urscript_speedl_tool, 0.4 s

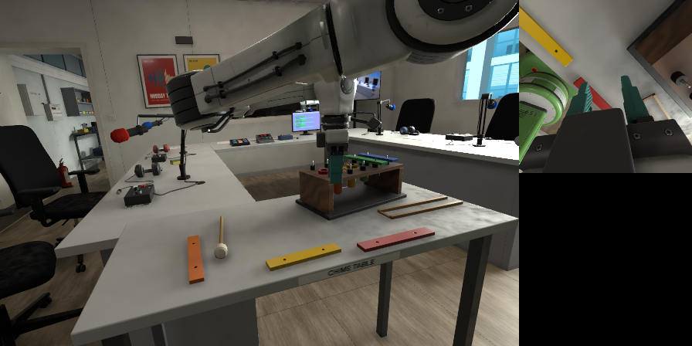R 185 182 629, 0 100 1, 18 -1 98, 44. Base. Camera 340, -2 25 97, 100 6 0

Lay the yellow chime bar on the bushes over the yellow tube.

speedl(in_tool([0.115, -0.186, 0.081, 0.00, 0.00, -0.61]), a=5)
rq_move(135)
set_base([0.000, 0.000, 0.000])
